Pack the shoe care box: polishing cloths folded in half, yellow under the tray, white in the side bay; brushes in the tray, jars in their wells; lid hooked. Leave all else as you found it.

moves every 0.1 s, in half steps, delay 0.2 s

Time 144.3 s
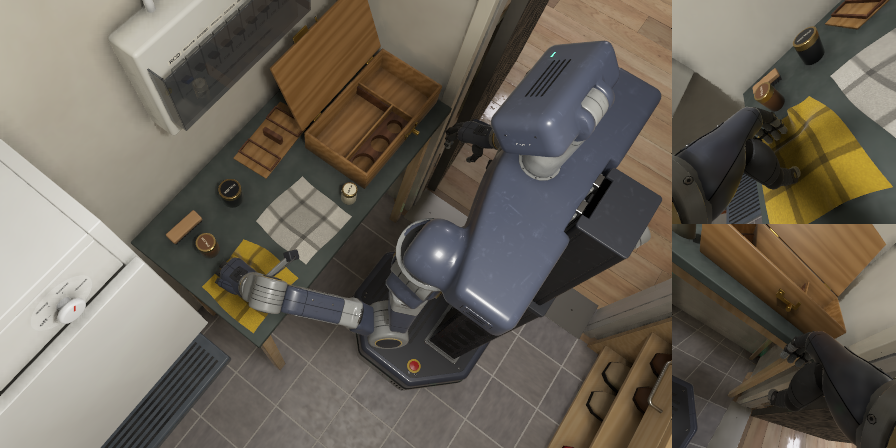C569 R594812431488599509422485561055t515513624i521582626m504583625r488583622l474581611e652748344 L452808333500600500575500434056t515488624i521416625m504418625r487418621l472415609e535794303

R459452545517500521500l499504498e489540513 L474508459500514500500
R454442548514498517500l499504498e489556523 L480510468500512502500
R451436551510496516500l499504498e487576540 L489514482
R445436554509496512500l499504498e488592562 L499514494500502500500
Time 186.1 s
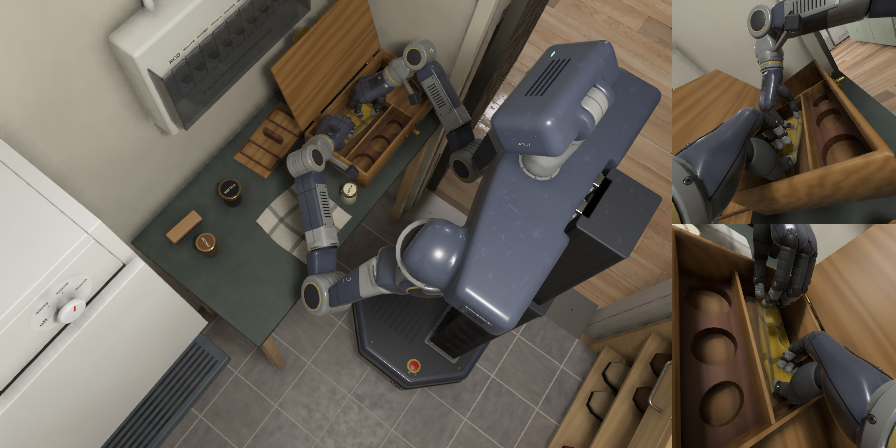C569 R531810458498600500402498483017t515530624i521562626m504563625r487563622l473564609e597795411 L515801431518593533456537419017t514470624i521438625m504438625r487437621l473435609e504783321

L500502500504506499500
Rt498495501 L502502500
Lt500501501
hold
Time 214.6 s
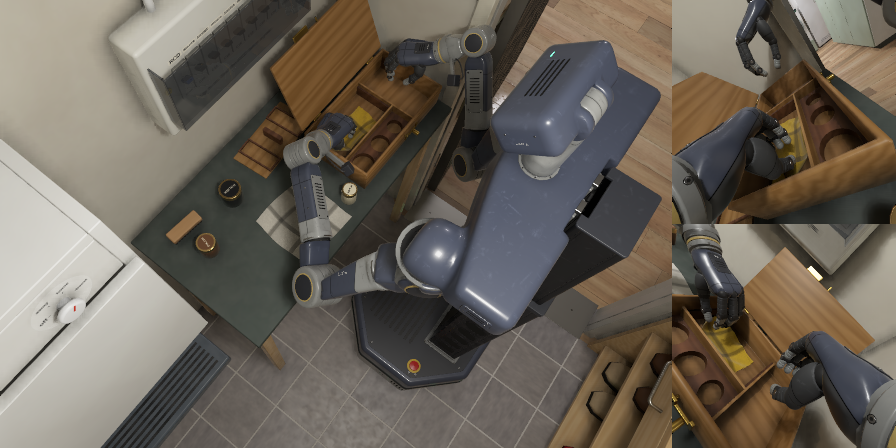C569 R549780465475597506406474521025t516522624i521562625m504562625r487563622l473565609e598795411 L515802431517595526448531420018t515468624i521435625m504435625r488436622l472434610e499779324

Lt506470483i500490500m500490500r500489500l500491499
hold
hold
hold
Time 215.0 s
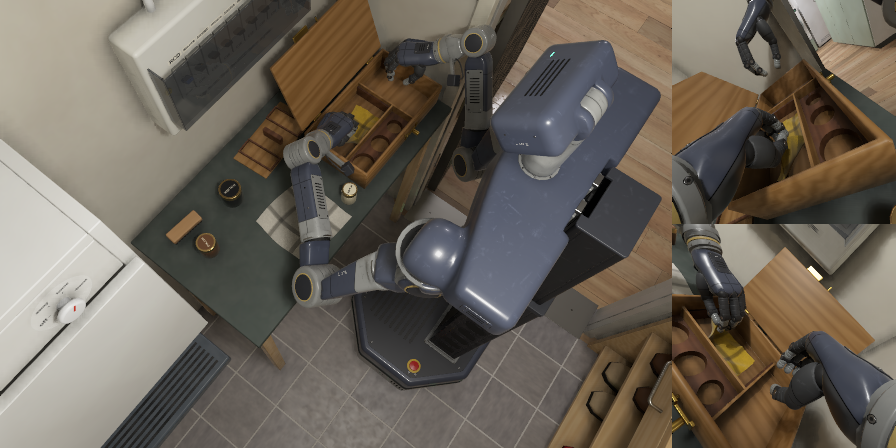C569 R549780465475597506406474521025t516522624i521562625m504562625r487563622l473565609e598795411 L515802431517595526448531420000t521433609i521422626m504422625r488422622l472418609e499779324

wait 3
Rt499506500
Rt499509500
hold
Rt500505500
hold
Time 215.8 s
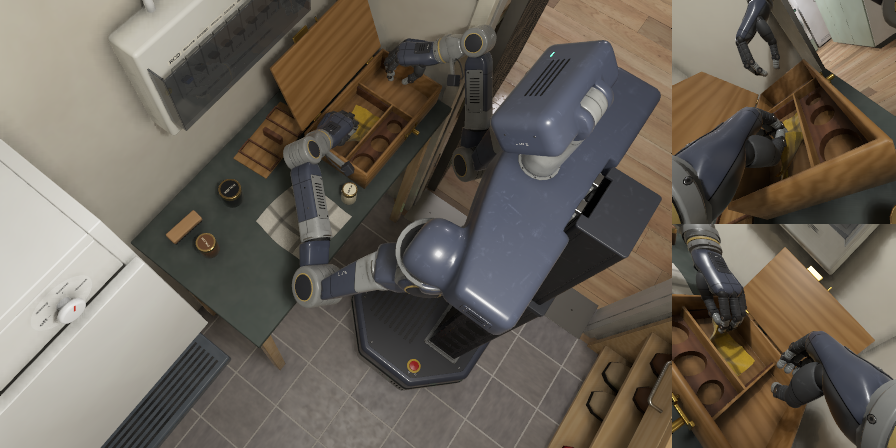C569 R549780465475597506406474521019t515528624i521562625m504562625r487563622l473565609e598795411 L515802431517595526448531420000t522430607i521420626m504420625r488419622l472417609e499779324

hold
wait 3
R491504496499494496500 L501502498502500500500
R479506491500488492500
R468510487502482489500 L499500496503500497500
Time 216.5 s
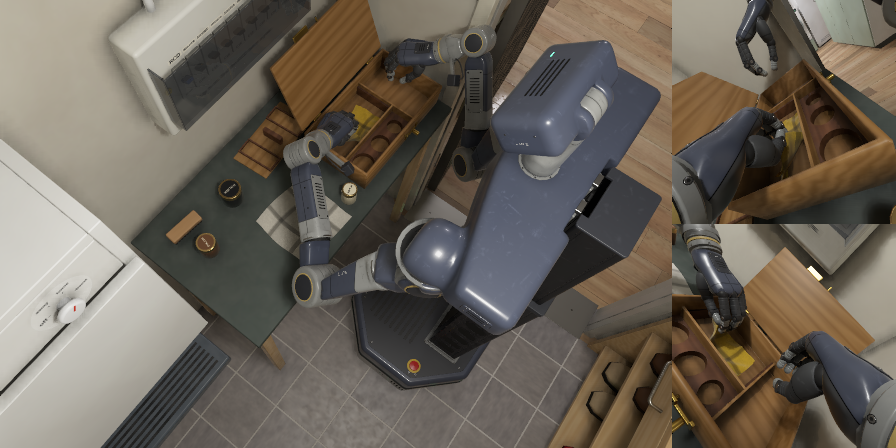C569 R549780465475597506406475521015t515532624i521562625m504562625r487563622l473565609e598795412 L515802431517595526448531420000t522430607i521420626m504420625r488419622l472417609e499779324

R464516486501478485500 L499500496505500497500
R463520484499476486500 L499502496505500497500
R465524484499474486500 L499502496505500497500
R467526483501474485500 L499502494507500496500
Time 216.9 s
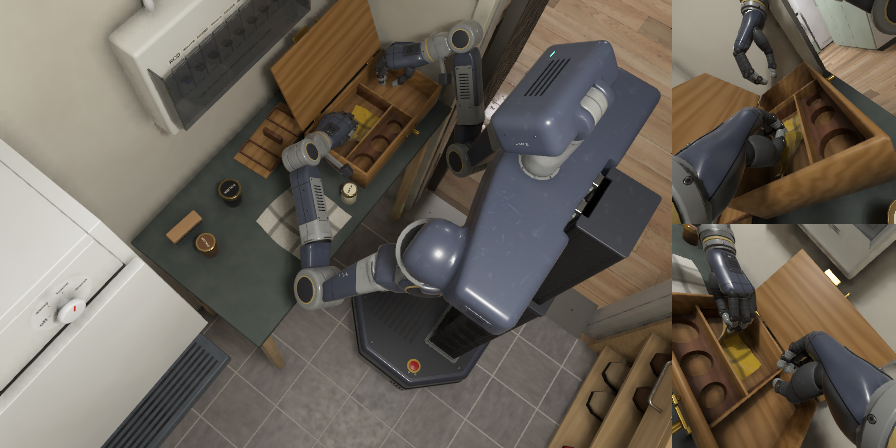C569 R541783462484599503402484507015t515532624i521562625m504562625r487563622l473565609e593793416 L515802430519594529449535421000t522430607i521420626m504420625r488419622l472417609e500780323

R471528480501476485500 L499502494507500496500
R476530479499480488500 L499500494505500497500
R480534478500484490500 L499500494505500497500
R482540478501490494500 L499500494507500494500
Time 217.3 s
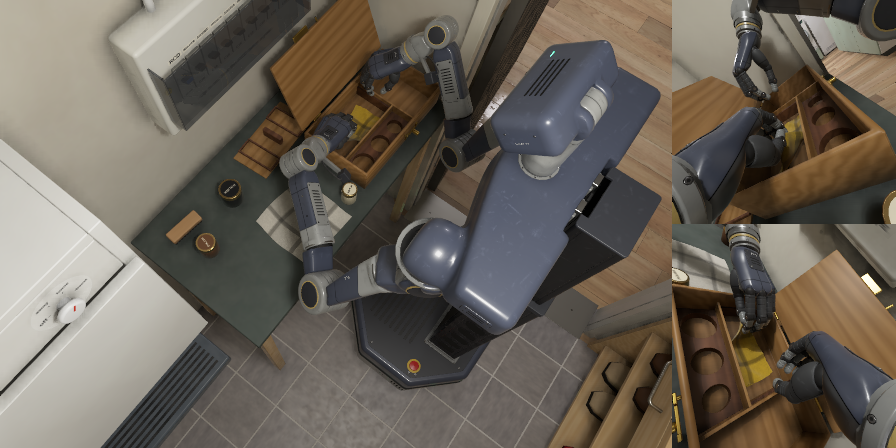C569 R535788459493600500401493490015t515532624i521562625m504562625r487563622l473565609e590792418 L514802430521592533450539423000t522430607i521420626m504420625r488419622l472417609e502782321

R485546479 L499498494509500494500
R487552480 L499498494509500496500
R488556482 L499498494509500496500
R490554486 L499500496505500497500
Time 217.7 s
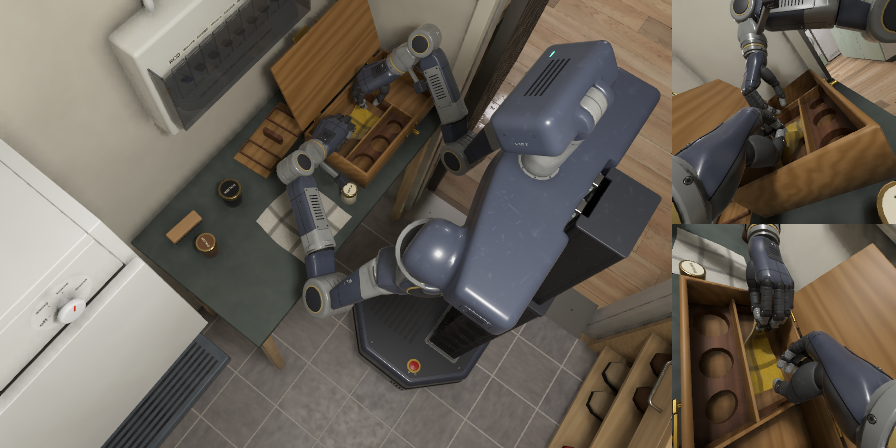C569 R531798454499600500402499483015t515532624i521562625m504562625r487563622l473565609e593794414 L514801429525589538452546425000t522430607i521420626m504420625r488419622l472417609e506784319

R495548489 L501502498503500497500
R498536492 L501502498
R501526496
R501514498
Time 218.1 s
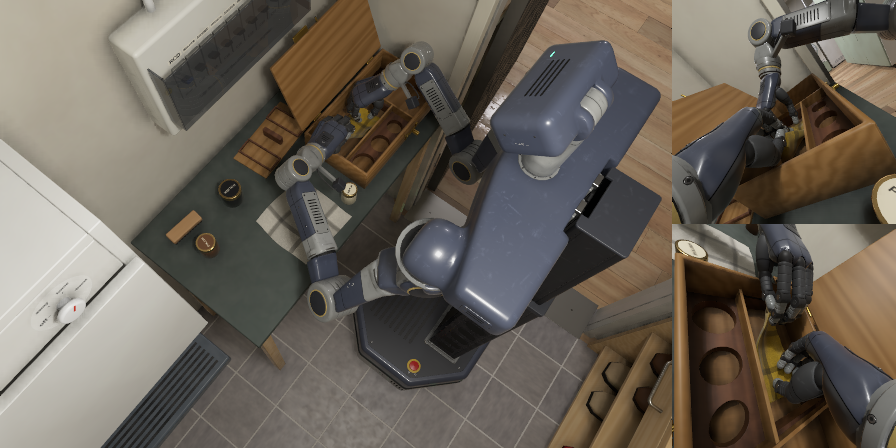C569 R529808452499600500402499483015t515532624i521562625m504562625r487563622l473565609e598795410 L513801428527587542453550427000t522430607i521420626m504420625r488419622l472417609e507785318

hold
hold
hold
R502510500
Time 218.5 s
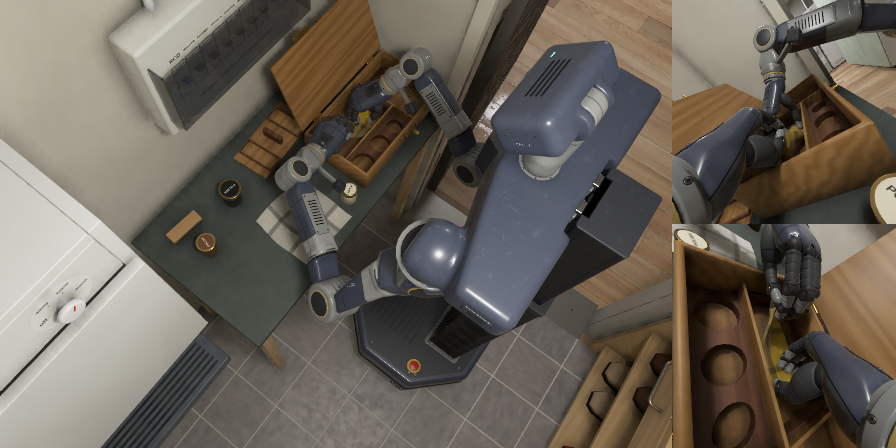C569 R529811451499600500401499483015t515531624i521562625m504562625r487563622l473565609e599795409 L513801428527587542453550427000t522430607i521420626m504420625r488419622l472417609e507785318

R502516500
R501520498
R502524500
R502526500
hold
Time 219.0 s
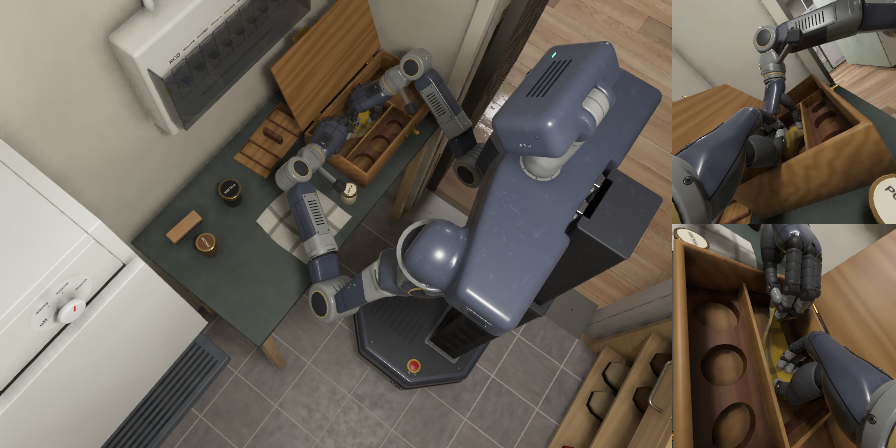C569 R529811451498600501401498483015t515531624i521562625m504562625r487563622l473565609e599795409 L514801428527587542453550427000t522430607i521420626m504420625r488419622l472417609e507785318

hold
L498498500501500498500
L498494500503500497500
L498492499507500496500
L498492499507500496500
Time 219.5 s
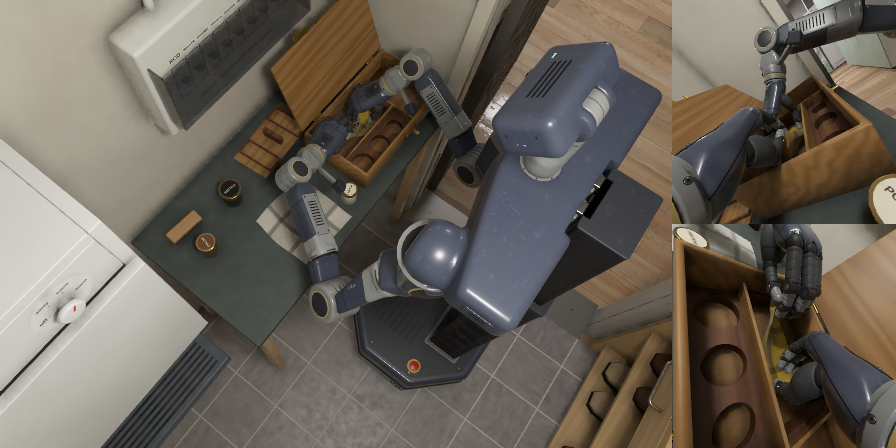C569 R529811451498600501401498483015t515531624i521562625m504562625r487563622l473565609e599795409 L514800428528586543453551428000t522430607i521420626m504420625r488419622l472417609e507786318

L498492499507500494500
L498492499507500494500
L496494499505500497500
L498496499503502497500
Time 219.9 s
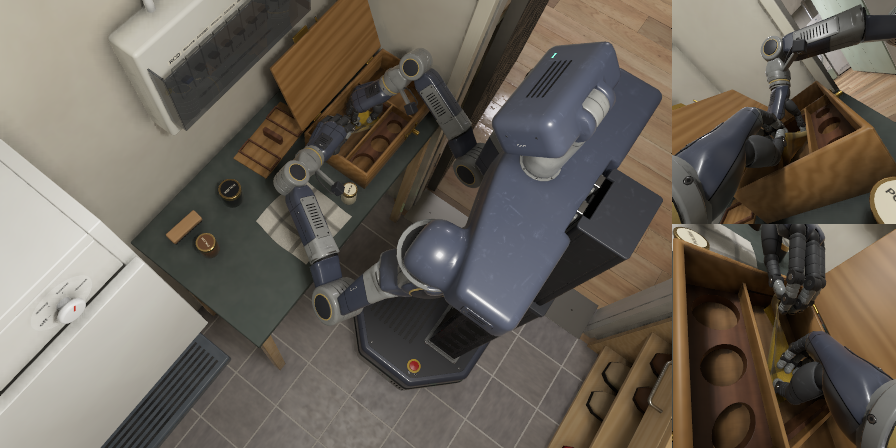C569 R529811451498600501401498483015t515531624i521562625m504562625r487563622l473565609e599796409 L513798428531583547455556431000t522430607i521420626m504420625r488419622l472417609e509787317

hold
hold
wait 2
L498496500504500499500
L496492499505500497500
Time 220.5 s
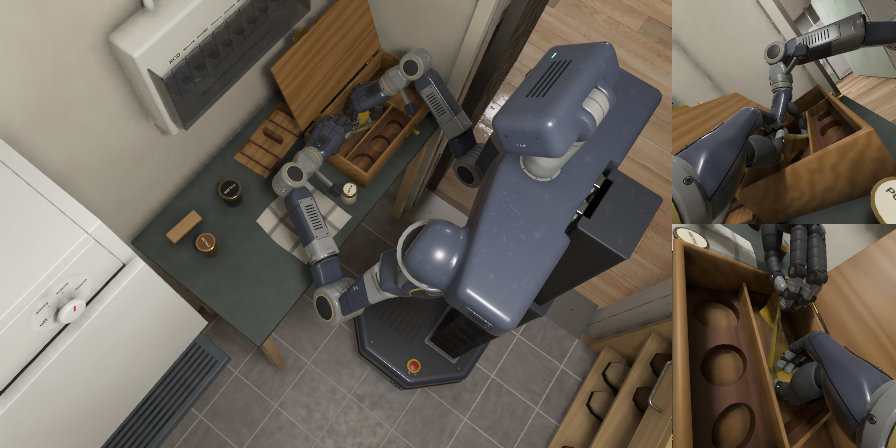C569 R528811451498600501401498483015t515531624i521562625m504561625r487563622l473565609e599796409 L513797427532581549456559432000t522431607i521420626m504420625r488419622l472417609e510787317

L495492497505500497500
L495494497505498497500t501498498
L497492497505500495500e502500493
L497492497505500495500e501498494
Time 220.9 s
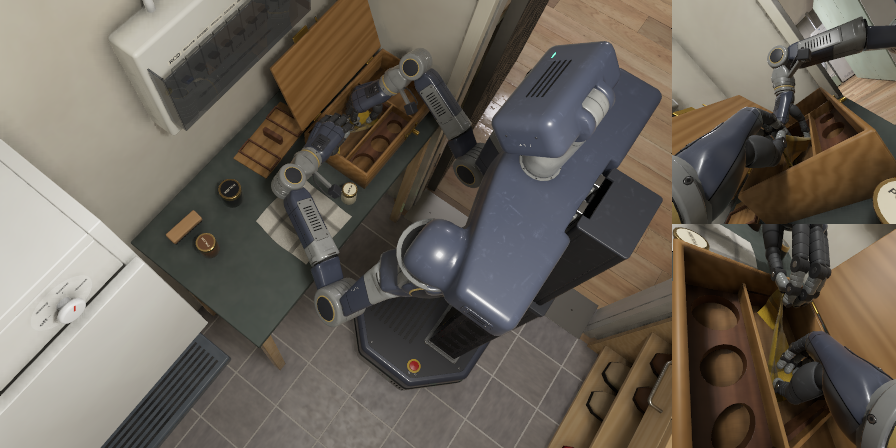C569 R528811451498600500402498483014t515532624i521561625m504561625r487563622l473565609e599796409 L513795427533579552457561434000t521432609i521420626m504420625r488419622l472417609e511787317

hold
L498498499502500500500
hold
hold
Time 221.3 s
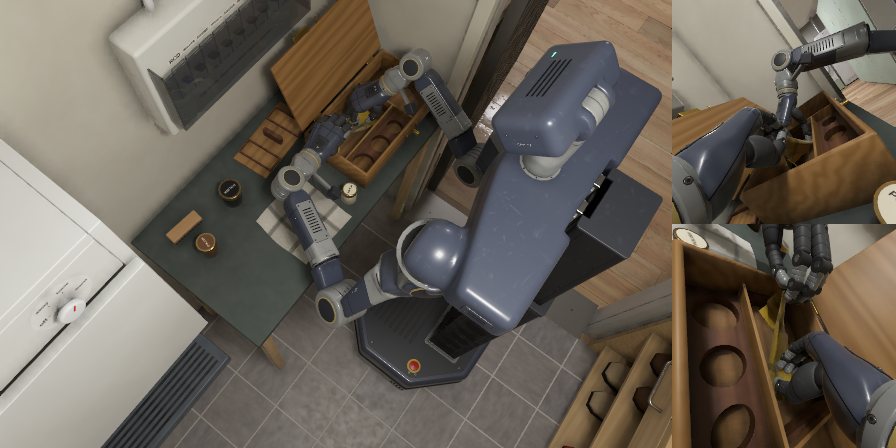C569 R528811451497600500402498483012t515534623i521561625m504561625r487563622l473565609e600795409 L513794427535577554458564435000t522433610i521420626m504420625r488419622l472417609e511787316

hold
L497494497501500498500
L495490497503500497500
L495488495
L495488495503500497500
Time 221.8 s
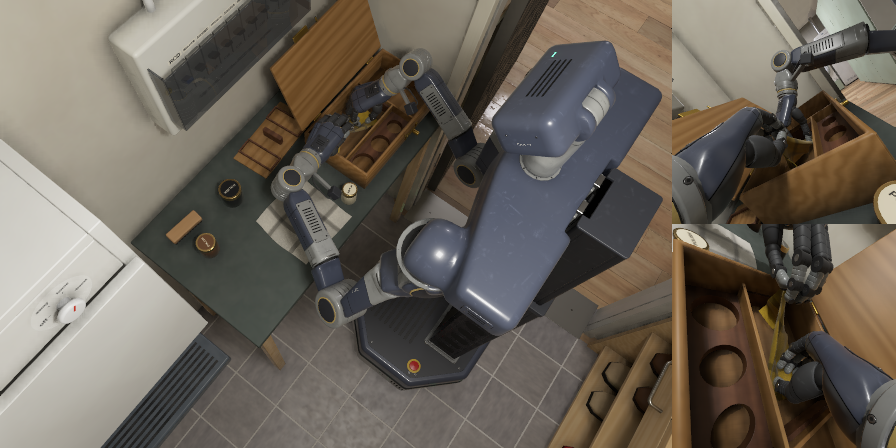C569 R528811451497600500402497483012t515534623i521561625m504561625r487563622l473565609e600795409 L513794427535577554458564436000t522434610i521420626m504420625r488419622l472417609e511787316

L495488495
L497488495503500497500
R506524501
Lt501494495
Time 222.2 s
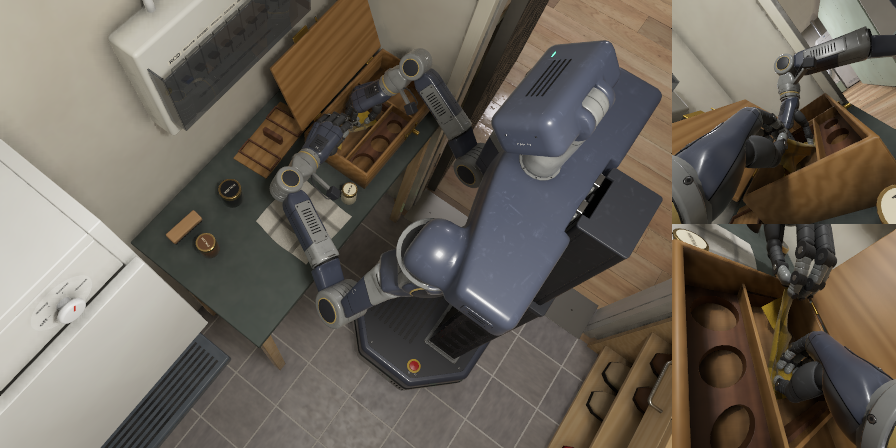C569 R528811451497600500402497483010t516536623i521561624m504561625r487563622l473565609e600795409 L513792427536575555459566437001t521436611i521420626m504420625r488419622l472417609e511788316

L500502500
hold
hold
hold
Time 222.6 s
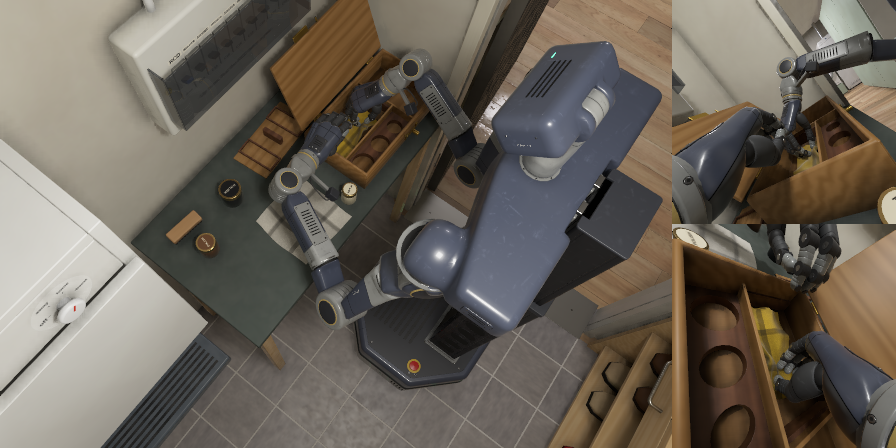C569 R528811451497600500402497483010t516536623i521561625m504561625r487563622l473565609e600795409 L512791426537574556460567438000t522430606i521420626m504420625r488419622l472417609e512788316

L501502504
hold
L499504504
hold
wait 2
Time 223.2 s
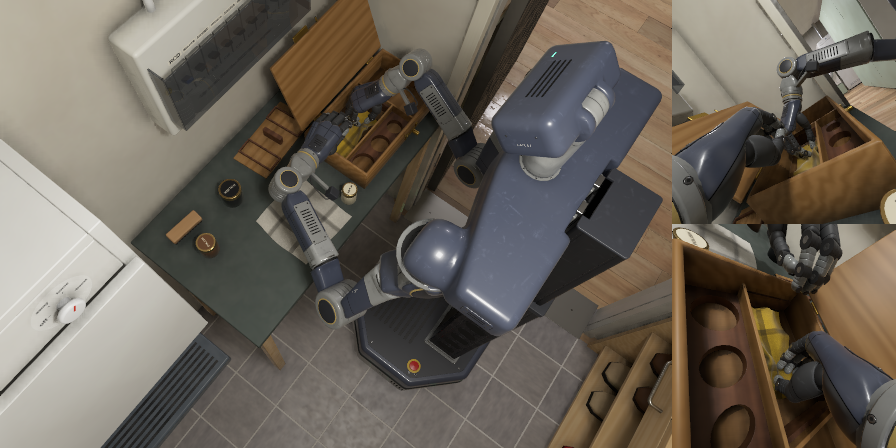C569 R528811451497600500402497483010t516536623i521561625m504561625r487563622l473565609e600795409 L512791426537574556460567438000t522430606i521420626m504420625r488419622l472417609e511787316

hold
R504518501
R504514501
R504508501
R506502501 L502502500
hold
